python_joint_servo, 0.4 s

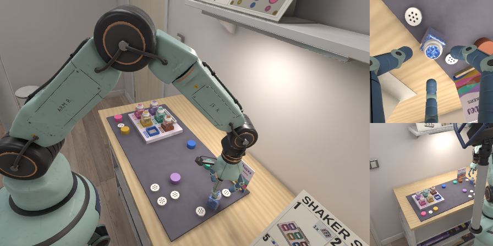R joints 28 32 97 3 47 -52, 460 -243 119, 0 0 -100, 92 38 0, 62, tips 0 -38 146, 34 19 147, -34 20 147. Torso joints 315. Base. Camera 89 -485 685, 49 64 -60, 84 -54 10
arm.servo_j([0.482, 0.565, 1.695, 0.048, 0.813, -0.907])
arm.gripper.move(0.062)
arm.move_thumb(0.000, -0.038, 0.146)
arm.move_index(0.034, 0.019, 0.147)
arm.move_middle(-0.034, 0.020, 0.147)
torso.move(0.315)
base.move(0.000, 0.000, 0.000)

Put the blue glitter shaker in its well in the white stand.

arm.servo_j([0.471, 0.607, 1.730, 0.049, 0.736, -0.899])
